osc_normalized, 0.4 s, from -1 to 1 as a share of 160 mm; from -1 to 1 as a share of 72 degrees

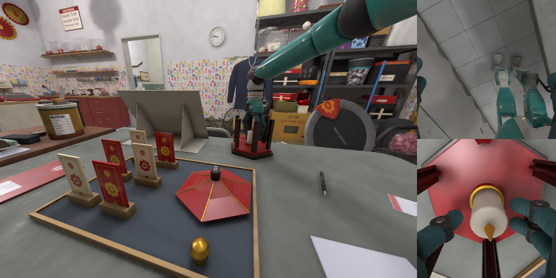R 444 -624 84, -2 1 -100, -92 39 2, 49, tips 0 -34 146, 12 33 146, -12 32 146. L 426 236 332, 0 0 -100, 0 -100 0, 126, tips 0 75 145, 12 -74 147, -12 -74 147. Base. Head -46 20. Camera 168 -67 271, 66 -67 -34, -72 -70 0

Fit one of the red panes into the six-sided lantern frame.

[0.003, 0.002, 0.354, 0.000, 0.000, 0.000, 0.21, 0.000, 0.000, 0.000, 0.000, 0.000, 0.000, 0.000, 0.000, 0.000, 0.000, 0.000, 0.000, 0.000, 0.000, 0.000, -1.00, 0.000, 0.000, 0.000, 0.000, 0.000, 0.000, 0.000, 0.000, 0.000, 0.000, 0.000, 0.000, 0.000, 0.000]
